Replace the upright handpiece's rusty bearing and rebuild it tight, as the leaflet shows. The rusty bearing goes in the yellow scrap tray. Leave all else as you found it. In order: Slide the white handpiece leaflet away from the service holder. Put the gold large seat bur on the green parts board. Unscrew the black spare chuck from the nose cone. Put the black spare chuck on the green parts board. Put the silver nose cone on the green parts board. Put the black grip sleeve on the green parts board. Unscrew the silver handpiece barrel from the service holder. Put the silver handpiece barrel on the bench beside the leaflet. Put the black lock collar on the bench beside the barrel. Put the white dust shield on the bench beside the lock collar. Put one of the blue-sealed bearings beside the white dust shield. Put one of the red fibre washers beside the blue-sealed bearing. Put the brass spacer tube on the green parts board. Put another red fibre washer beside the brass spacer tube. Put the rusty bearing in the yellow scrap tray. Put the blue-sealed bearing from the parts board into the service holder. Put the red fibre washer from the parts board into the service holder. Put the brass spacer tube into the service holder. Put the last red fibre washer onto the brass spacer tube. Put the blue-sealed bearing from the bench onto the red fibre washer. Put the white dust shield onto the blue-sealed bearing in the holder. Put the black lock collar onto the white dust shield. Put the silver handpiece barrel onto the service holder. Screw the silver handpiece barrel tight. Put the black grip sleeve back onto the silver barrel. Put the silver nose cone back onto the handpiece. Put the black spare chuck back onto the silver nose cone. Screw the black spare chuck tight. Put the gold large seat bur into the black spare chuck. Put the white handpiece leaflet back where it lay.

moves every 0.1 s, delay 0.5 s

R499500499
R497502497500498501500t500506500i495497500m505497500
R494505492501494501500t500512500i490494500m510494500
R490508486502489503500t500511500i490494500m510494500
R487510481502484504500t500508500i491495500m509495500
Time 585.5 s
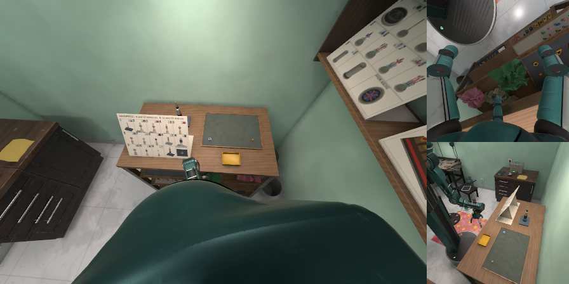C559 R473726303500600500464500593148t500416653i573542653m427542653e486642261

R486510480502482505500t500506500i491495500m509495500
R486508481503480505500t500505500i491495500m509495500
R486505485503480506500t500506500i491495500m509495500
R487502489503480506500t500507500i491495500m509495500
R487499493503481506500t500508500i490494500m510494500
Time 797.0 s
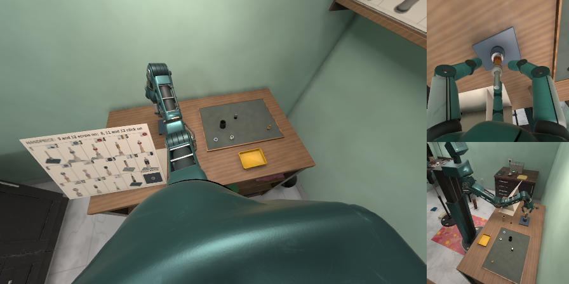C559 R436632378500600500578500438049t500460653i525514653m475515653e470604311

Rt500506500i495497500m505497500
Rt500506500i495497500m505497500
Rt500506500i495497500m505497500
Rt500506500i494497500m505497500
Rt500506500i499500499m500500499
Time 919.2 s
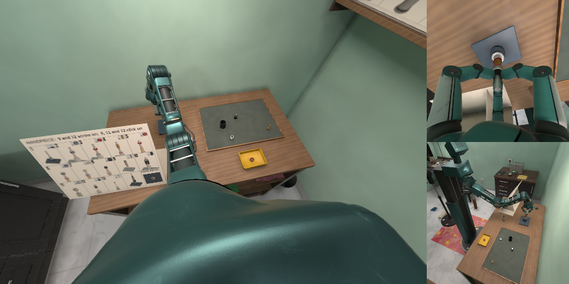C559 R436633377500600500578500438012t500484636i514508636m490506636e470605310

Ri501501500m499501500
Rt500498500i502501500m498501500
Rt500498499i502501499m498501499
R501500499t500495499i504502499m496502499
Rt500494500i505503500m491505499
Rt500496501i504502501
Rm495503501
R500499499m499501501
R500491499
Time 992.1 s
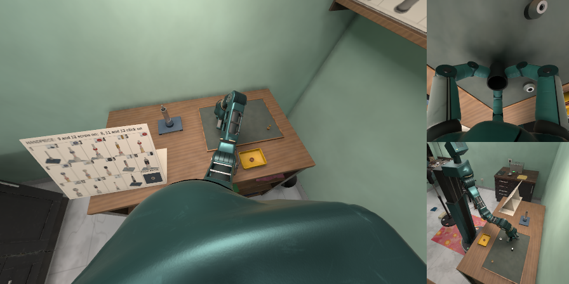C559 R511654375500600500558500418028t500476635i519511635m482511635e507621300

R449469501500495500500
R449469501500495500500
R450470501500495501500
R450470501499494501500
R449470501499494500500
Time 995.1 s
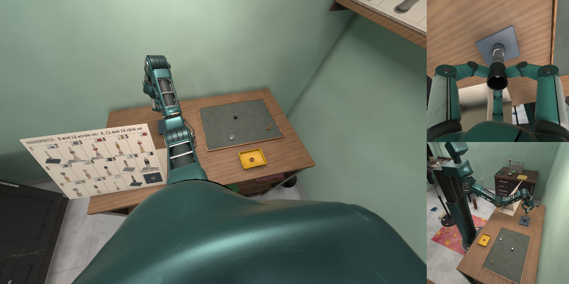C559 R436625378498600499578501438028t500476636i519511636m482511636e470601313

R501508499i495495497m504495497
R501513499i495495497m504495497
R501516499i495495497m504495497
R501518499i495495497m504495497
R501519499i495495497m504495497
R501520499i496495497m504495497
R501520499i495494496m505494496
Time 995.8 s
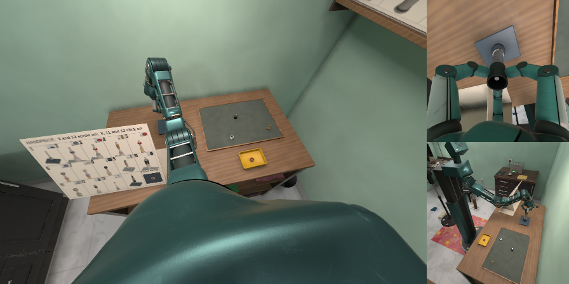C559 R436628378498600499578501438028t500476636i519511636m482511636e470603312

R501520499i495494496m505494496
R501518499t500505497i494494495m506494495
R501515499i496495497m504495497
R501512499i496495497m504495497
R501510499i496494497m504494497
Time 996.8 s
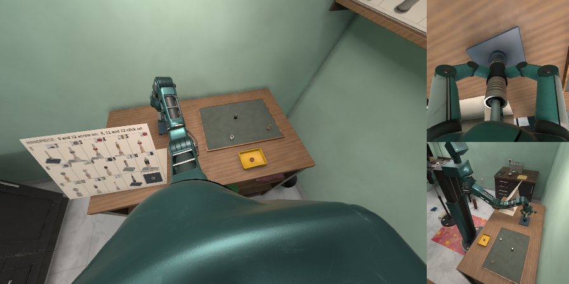C559 R436646378498600499578501438028t500476635i519511635m482511636e472610307

Rt500502499i498497499m502497499
Rt500499500i499500500m501500500
Ri501500500m499500500
Rt500499500i502501500m499501500
Rt500498500i502501500m498501500
Rt500497500i503501500m498501500
Rt500494500i506503500m493504500
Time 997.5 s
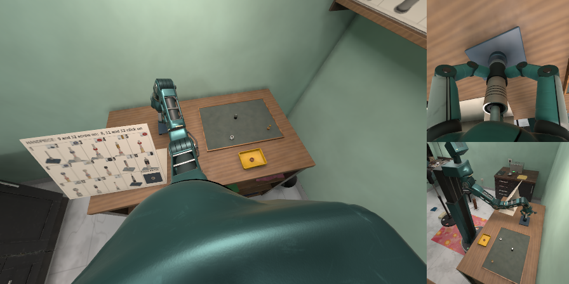C559 R436646378498600499578501438029t500475636i519511636m481511636e472610307

Rt500496500
hold
Ri502501501
R500494499500502500500t500500501
R500483499500504500500
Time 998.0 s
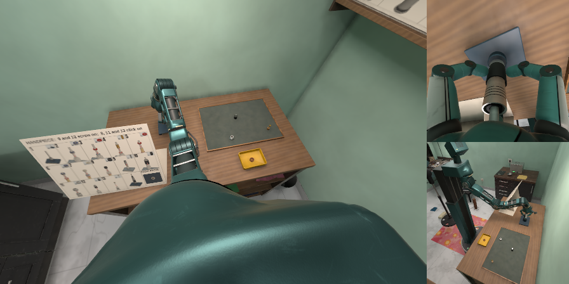C559 R436646378498600499578501438038t500471636i523513636m478513636e472610307

R500467499501506500500
R500454499501509500500
R500449499500511500500
R501452499499510500500
R506463497500508500500t500499500i499500500
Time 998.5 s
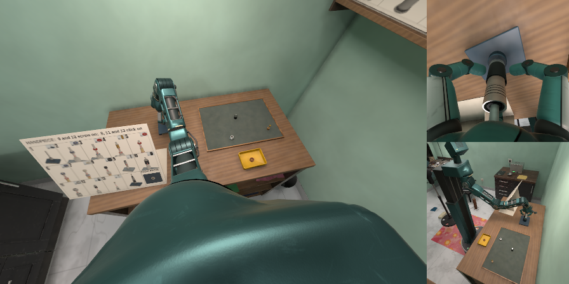C559 R436644377498600499577501436046t500469637i527516637m473516636e471610307

R514477495500507500500t500502499i496498498m504498498
R527491492499507500500t500501500i498499500m502499500
R539502490499506499500t500501499i498499499m502499499
R547511488500506499500t500505498i494496498m506497498
R551517486500507499500t500502500i500500501m500500501
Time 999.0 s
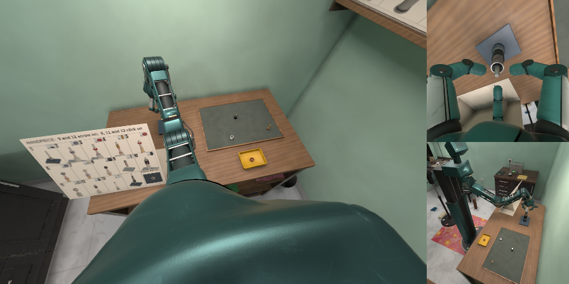C559 R437621377497600501565502424046t500468637i527516637m473516636e468602312

R553521485499507500500
R553522485499507500500
R554522486499507499500
R554522486500507499500
R553522486500507499500
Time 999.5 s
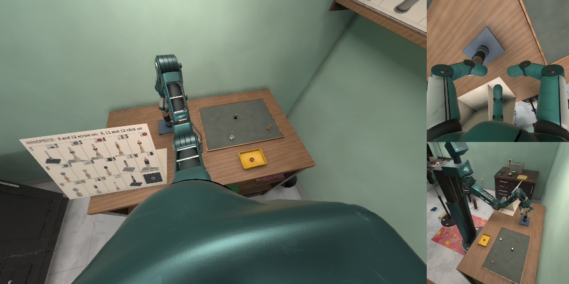C559 R456623372498600501556502417036t500473635i522513635m478513635e478610309

R553523485500507499500
R553522486499507499500
R553522486499507499500
R553522486500507499500
R553522485500507499500
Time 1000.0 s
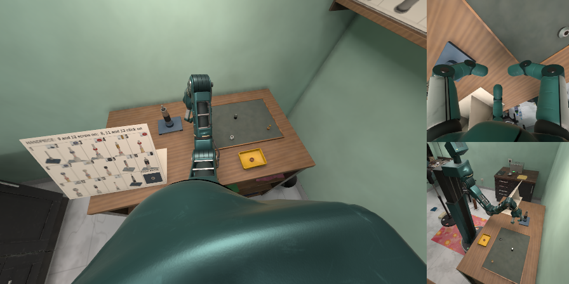C559 R483634365498600501545501411040t500472636i524514637m475514637e493622300

R549522487500507499500
R543521488500506500500
R531521491500504500500
R518520495500502499500
R507516498
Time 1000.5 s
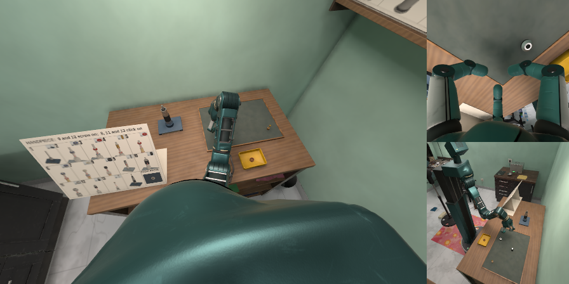C559 R510645358499600500534501406040t500472636i524514637m475514637e505629290

R502508499
hold
hold
R500500499
R500505499
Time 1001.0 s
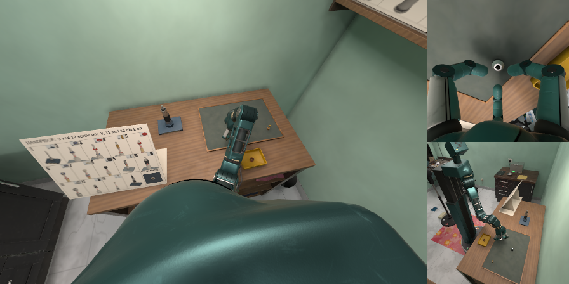C559 R524655355500600500528500404040t500472636i524514637m475514637e509632284

R500514499
R500519499
R500517499
R500511499
hold
hold
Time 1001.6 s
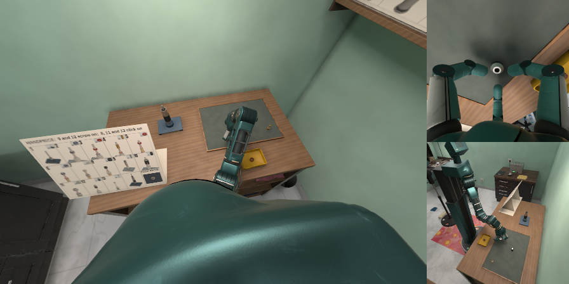C559 R524657355500600500528500404040t500472636i524514637m475514637e509633283

hold
Rt500504500i495497500m504497500
hold
Rt500504501i495497500m504497500
Rt500503501i495497500m504497500
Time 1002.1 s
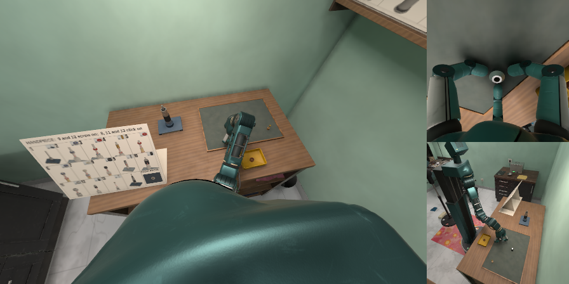C559 R524664355500600500528500404040t500472636i524514637m475514637e508634281

Rt500503500i495497500m504497500
Rt500504500i495497500m504497500
Rt500501500i499500500m505497500
Rt500502498i495497497m504497497
Rt500506495i490494492m509495493
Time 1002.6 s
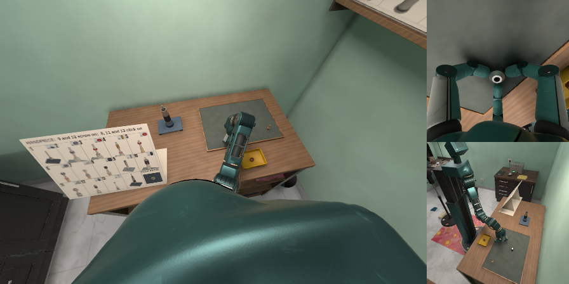C559 R524663355500600500528500404030t500476637i519511637m480512637e508634281

hold
Ri491495494
hold
hold
R498489500
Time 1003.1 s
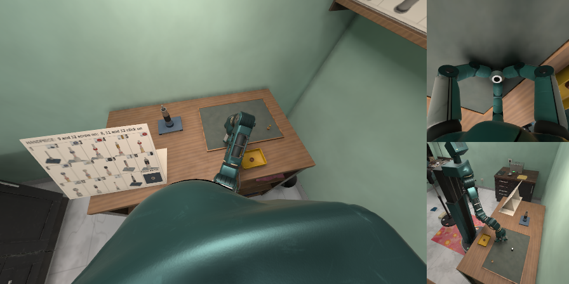C559 R524663355500600500528500404022t500479636i516509637m484510636e508634281

R494478501500499500500
R481470504500496500500
R468470507500494500500
R456470511500491500500
R450472512500490500500
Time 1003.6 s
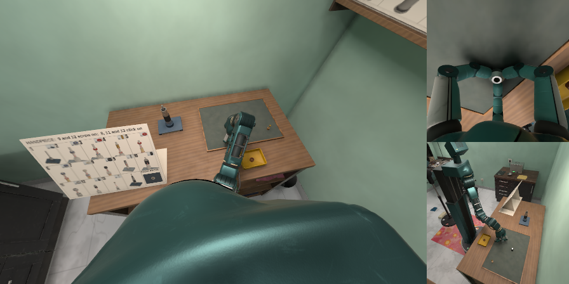C559 R524662355500600500528500404022t500479636i515509636m484509636e508633281

R448474512500489501500
R448474512500490501500
R449474513500490501500
R449473513500490500500
R448473512500489500500
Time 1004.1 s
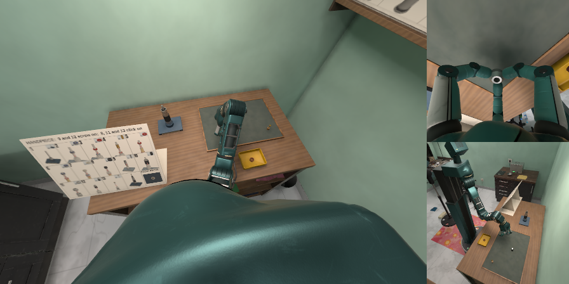C559 R507647359501600500539500408022t500479636i515509636m484509636e503629290

R448473512500489500500
R448474512500489501500
R449474512500490501500
R448476512500490501500
R447478513501489500500
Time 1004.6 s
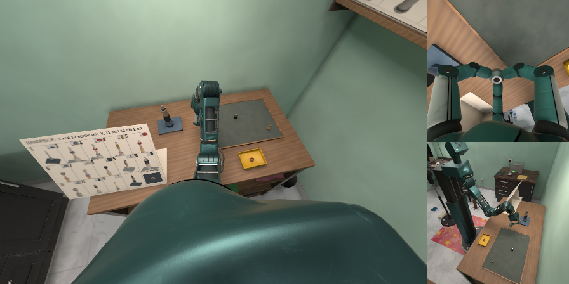C559 R480634366501600500555500417022t500479636i515509636m484509636e492620302

R448486512501489500500i491494493m508495494
R450493511501490501500t500506497i490493493m510494493
R461499509500492501500t500507496i489492491m511493492
R474501506500495501500t500508496i488492491
R488501503501497501500i488492491
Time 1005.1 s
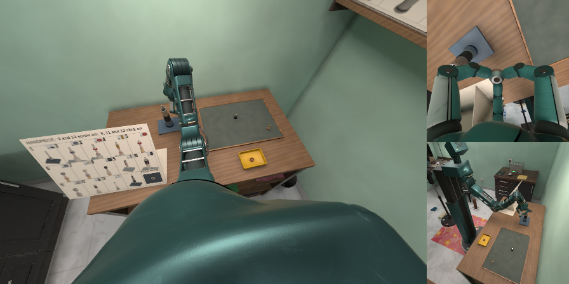C559 R453621373500600500570500429022t500479636i515509636m484509636e477607311

Ri488492491
hold
hold
hold
hold
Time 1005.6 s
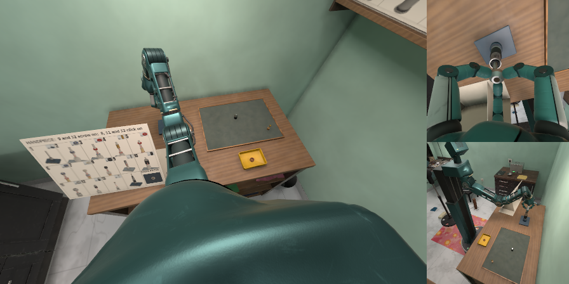C559 R436620378500600499578500438022t500479636i515509636m484509636e468598314

hold
R501501499
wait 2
Ri488492491m511493492
Ri488492491
R501503498i488492491m511493492
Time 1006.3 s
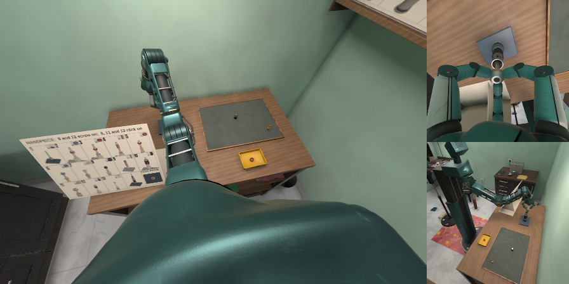C559 R436620378499600500578501438022t500479636i515509636m484509636e469599314

R501509498i488492491m511493492
R502512498i488492491m511493492
R501511498i488492491m511493492
R501509499i488491491m511493492
R500512499i488491491m511493492
R501515499i488491491m511493492
R501513499i488491491m511493492
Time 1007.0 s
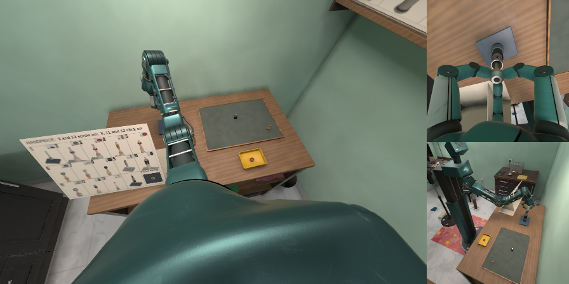C559 R436623378500600500578500438022t500479636i515509636m484509636e469601313

R501509499i488491491m511493492
R501506499i489491491m511493491
R501504499i489491491m511493491
Ri489491491m511493492
Ri489491491m511493492
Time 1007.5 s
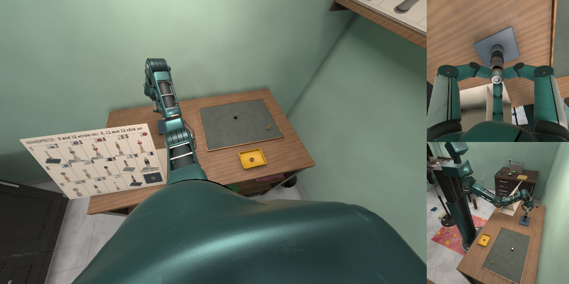C559 R436629378500600500578500438022t500479636i515509636m484509636e470603311

Ri489491491m511493492
Ri489491491m511493492
R501502499i489491491m511493492
R501500499i489491491m511493492
R501498499i489491491m511493492
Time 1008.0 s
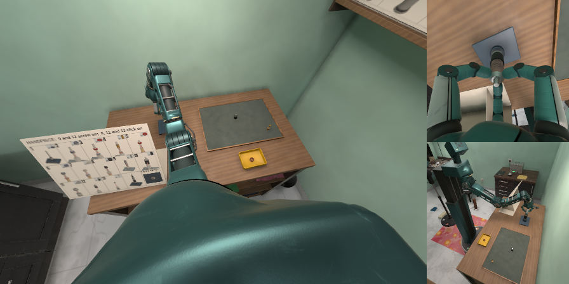C559 R436631378499600501578501438022t500479636i515509636m484509635e470604311

Ri489491491m511493492
Ri489491491m511493492
Ri489491491m511493492
Ri489491491m511493492
Rt500504498i494495496m506496496
Rt500499500i499500500m501500500
Ri501500500m499500500
Rt500499500i501501500m499501500
R501500499t500498499i502501499m498501499
Rt500497499i502501499m498501499
Rt500493500i508504500m493504500
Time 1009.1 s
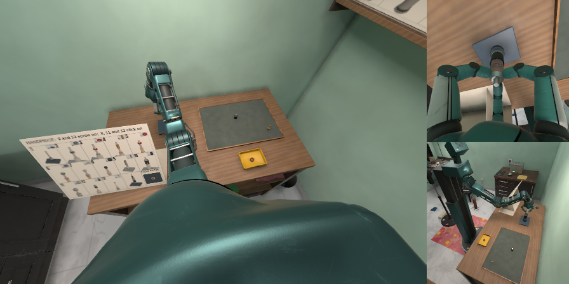C559 R436630378500600500578500438023t500478636i516509636m483510636e470604311

Rt500495501
Rt500498501
hold
R500494498500502500500
R501483498500506500500
R502473499500509500500t500504500i497498500m504498500
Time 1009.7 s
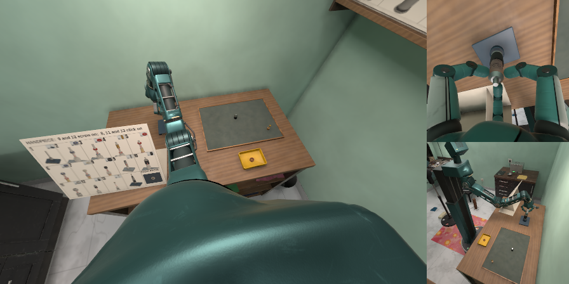C559 R436630378500600500578501438035t500472636i521512636m478513636e470604311

R505471500500511500500
R512477501500510500500t500501500i499500500m500500501
R524489502500507499500t500503498i496498498m503498498
R537500504500505499500t500501500i499499500m501499500
R547509506500505500500t500501499i497498498m504498498
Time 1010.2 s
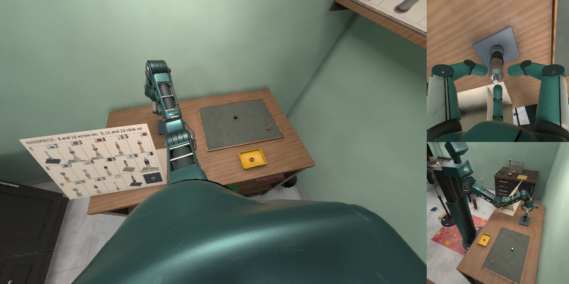C559 R436626378499600500575500434041t500471637i524514636m475514636e469602312

R554514507500505500500t500505497i493496496m508495496
R556518507500505500500t500500501i501500501m500500501
R556518507500505500500
R555519506500505500500
R555519507500505500500
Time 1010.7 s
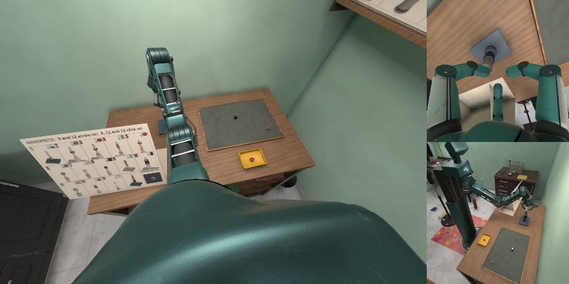C559 R448619379500600500565500424032t500476636i520512635m479512635e475602314

R556519507500505500500
R556518507500505500500
R555518506500505500500
R555519506500506499500
R555518507500506499500
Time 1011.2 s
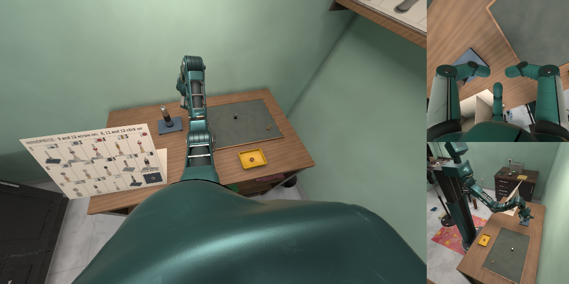C559 R476629383500600500558500418031t500476637i520512636m480512636e491608313

R556518507501505500500
R555517507501505500500
R551518506501505499500
R544518505500504499500
R532518503500503500500
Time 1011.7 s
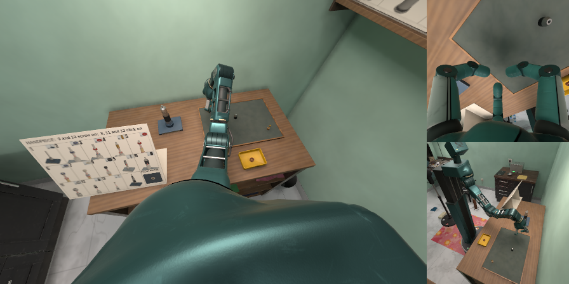C559 R504638387500600500550500413031t500476637i521512636m480512636e506607312

R518519502
R507515500
R501507499501500499500
hold
hold
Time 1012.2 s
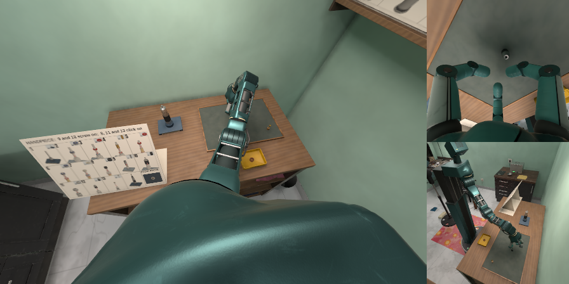C559 R530648390500600499543499410031t500476637i521512636m480512636e518601313

hold
hold
hold
R499500499
hold
